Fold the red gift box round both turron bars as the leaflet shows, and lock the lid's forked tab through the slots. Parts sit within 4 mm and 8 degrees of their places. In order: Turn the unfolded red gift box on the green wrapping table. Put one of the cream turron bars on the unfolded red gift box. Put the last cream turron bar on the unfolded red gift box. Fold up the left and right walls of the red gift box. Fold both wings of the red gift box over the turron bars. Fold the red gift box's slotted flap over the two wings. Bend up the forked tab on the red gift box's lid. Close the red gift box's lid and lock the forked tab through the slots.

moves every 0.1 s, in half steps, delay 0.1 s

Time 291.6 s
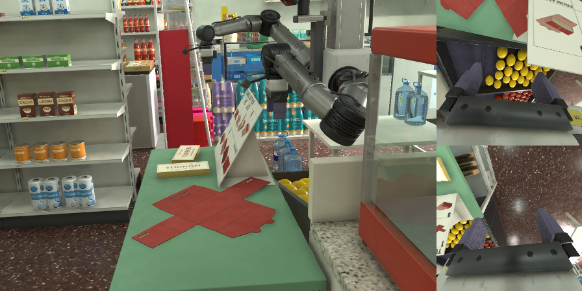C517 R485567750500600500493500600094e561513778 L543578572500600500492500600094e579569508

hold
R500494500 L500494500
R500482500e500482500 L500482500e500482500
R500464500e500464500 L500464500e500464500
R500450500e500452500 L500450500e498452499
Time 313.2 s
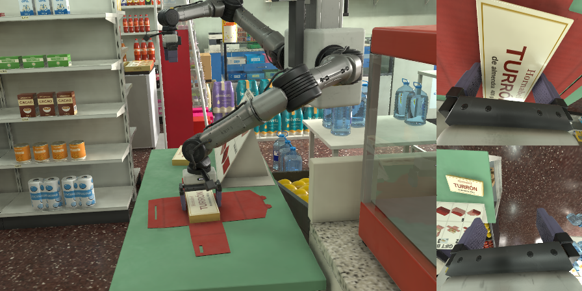C517 R446548719500600500472500596094e515494762 L483638535500600500401500485094e550549518

L491464541e487474508
Re501496498 L484456575e472468520
L479456603e460470531
L479462617500502500500e453476540
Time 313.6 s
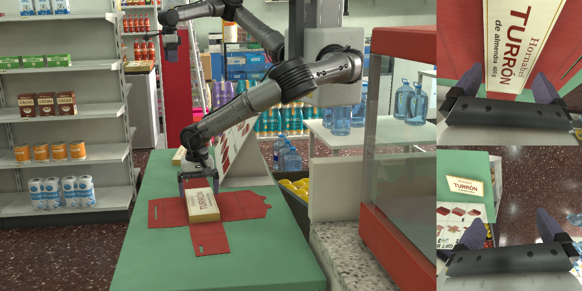C517 R446548718500600500472500596094e515493762 L480631546500600500401500485094e547544520

L478470625500504500500e446480550
L479482630500508500500e441488559
L479490630500510500500e439500564
L479496630500510500500e439500573
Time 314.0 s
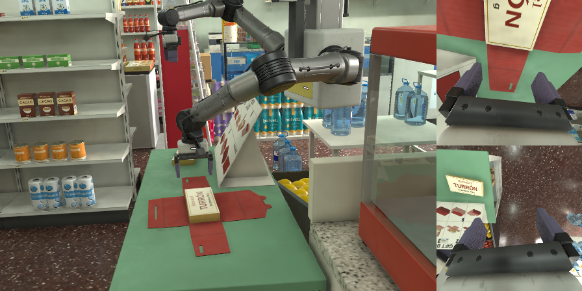C517 R446548719500600500472500596094e515494762 L476625572500600500401500489094e536540529

L479498628501510498500e441502578
L479498630500510500500e443504585
L479496630500510500500e449510586
L479498630502510501500e451512593
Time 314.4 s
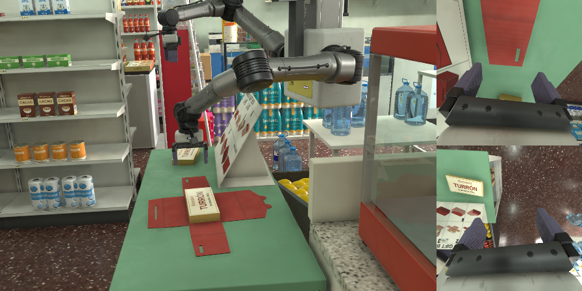C517 R446548719500600500472500596094e515493762 L471625599500600499400500496094e523541545

L479496630502510501500e456514597
L479496628500510500500e463512600
L479500628500510500500e468518605
L480502626500508500500e473520609
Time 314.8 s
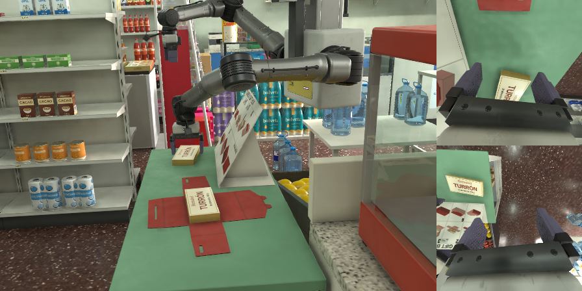C517 R446548719500600500472500596094e515494762 L467624626501600500400501503094e514544566

L482508618502508501500e480526607
L484522608e487536603
L489528587
L492522563499502502500
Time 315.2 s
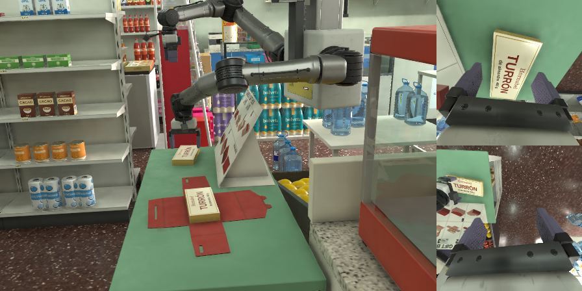C517 R446548719500600500472500596094e515494762 L463627650501600500400501507094e510549588

L495514536
hold
hold
hold
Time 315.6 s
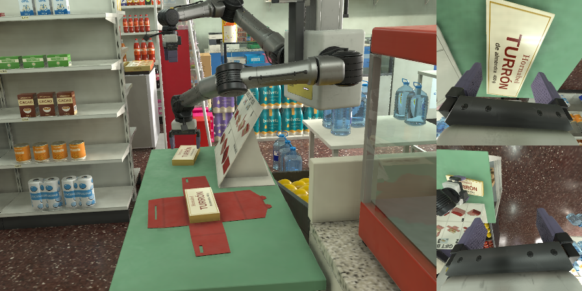C517 R446548719500600500472500596094e515494762 L462630656500600500400500508094e510554598

hold
hold
L502510501
L504520499
L504524499
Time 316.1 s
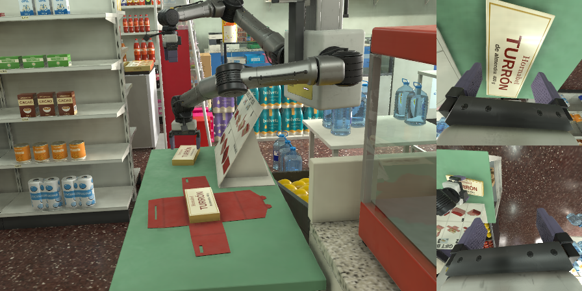C517 R446548719500600500472500596094e515494762 L462631656500600500400500508094e510554597

L500522500
L500522500
L500522500
L500520500
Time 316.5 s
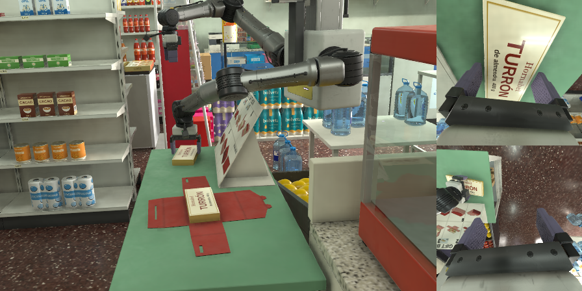C517 R446548719500600500472500596094e515494762 L462636656500600500400500508094e510557598

L499518502
L499512502
L500504500
hold
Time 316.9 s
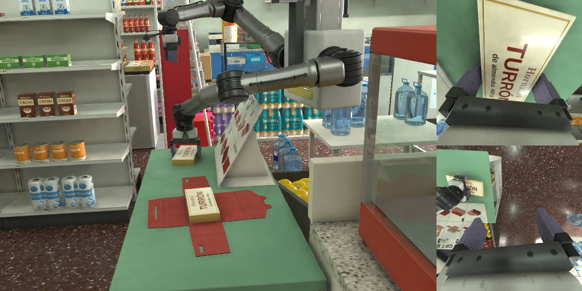C517 R446548719500600500472500596094e515494762 L462639656500600500400500508094e510560599

L500498500500500500480
hold
L500500500
hold
hold
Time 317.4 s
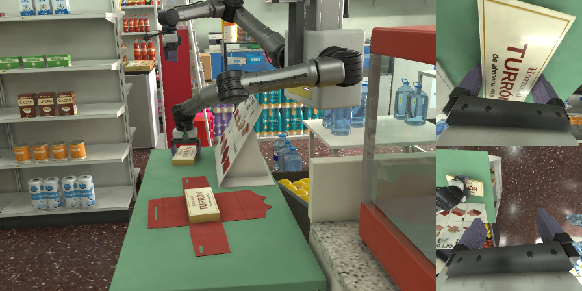C517 R446548719500600500472500596094e515494762 L462638656500600500400500508085e510560599

hold
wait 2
L499480497
L501458492
L500432473e494444460
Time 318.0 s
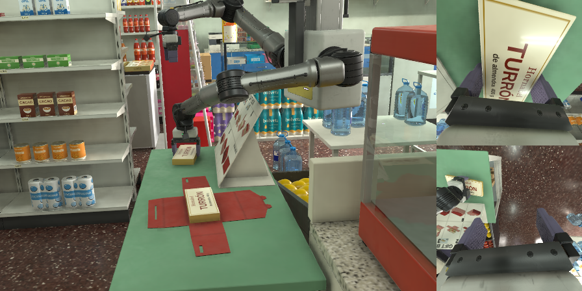C517 R446548719500600500472500596094e515494762 L463636656500600500400500508085e510559598

L503422446500498500500e496434436
L507440408500494500500e501442406
L512468378501492498500e512460386
L514486361501492498500e520472380
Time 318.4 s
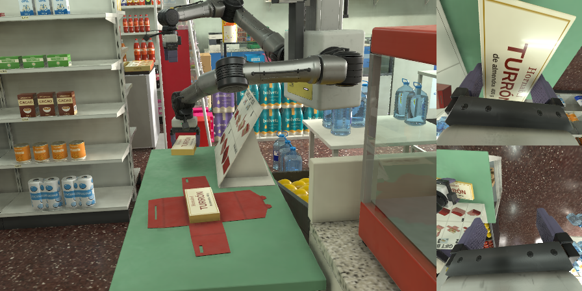C517 R446548719500600500472500596094e515495762 L464624642500600500400500506085e510548586

L514490361500490500500e526476387
L514490361500490500500e537476388
L515488364500490500500e540480395
L516490362498492499500e547482400
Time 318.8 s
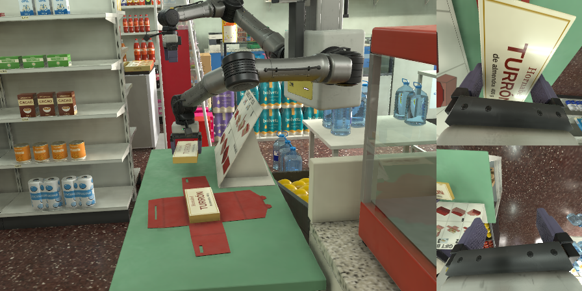C517 R446548719500600500472500596094e515494762 L467622614500600500400500499085e516542561

L517492365498492499500e552486405
L521494366501492498500e557490409
L523494364501492498500e562492413
L528498364500492500500e567494417
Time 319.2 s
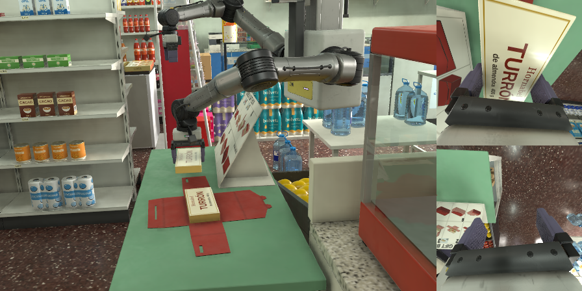C517 R446548719500600500472500596094e515494762 L471621586500600500400500493085e526540541

L529498366500492500500e567498425
L531500367500492500500e569502430
L528500368498492499500e569502438
L526506374498492499500e560502450
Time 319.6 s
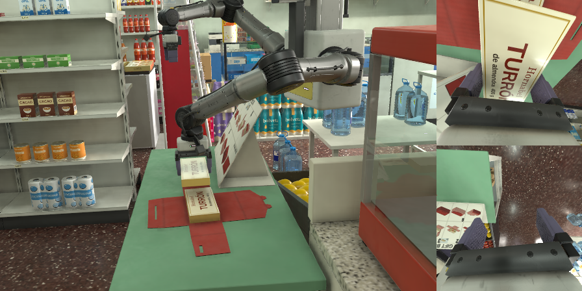C517 R446548719500600500472500596094e515494762 L478621558500600501401500488085e541539525

L523510390500494500500e551510460
L517514417e538508473
L509514446
L504508474
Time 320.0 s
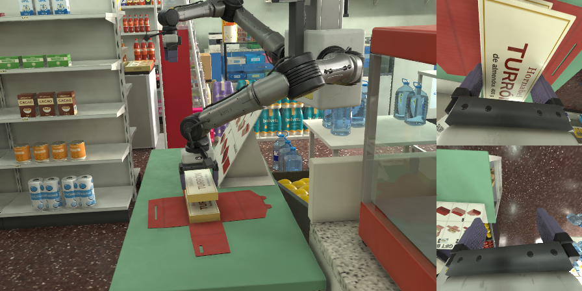C517 R446548719500600500472500596094e515494762 L482624538500600501401500485085e552541517

hold
hold
hold
L500510500
L500522500
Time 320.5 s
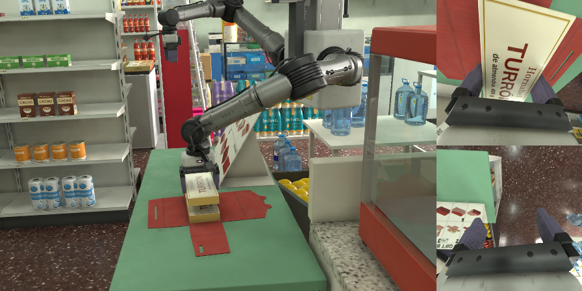C517 R446548719500600500472500596094e515494762 L483625536500600500401500485085e553542516

L502528501
L499522502
L500516500
L498510499
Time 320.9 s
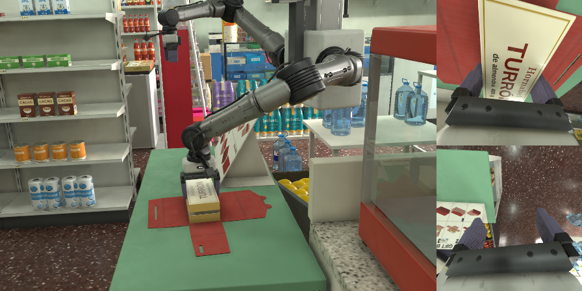C517 R446548719500600500472500596094e515494762 L483630536500600500401500485085e552545516

L499504497
hold
L500500500
hold
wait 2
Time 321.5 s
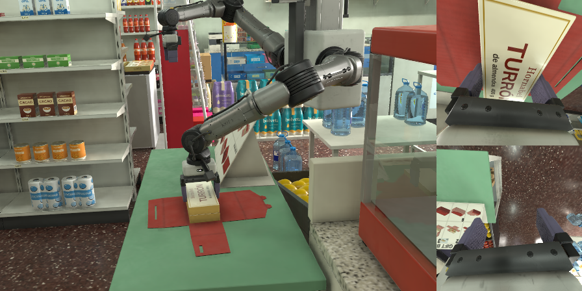C517 R446548719500600500472500596094e515494762 L483632536500600500401500485085e551546517

R501498504
R501498509
R504496514502502501500
R506494521
R508492526501502503500e519494513
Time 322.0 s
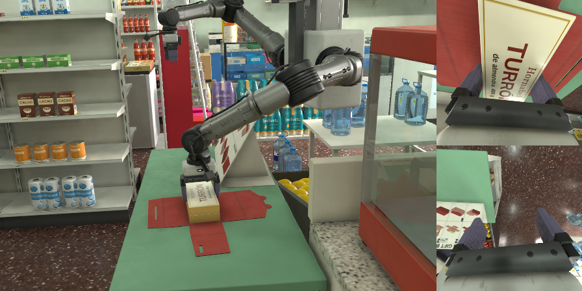C517 R446548720500600500473500596094e516495763 L483632536500600500401500485085e551546517

R511492531501504503500e523492514
R514490536e526494517
R515490543501504503500e529498522
R516490547501504503500e532500525
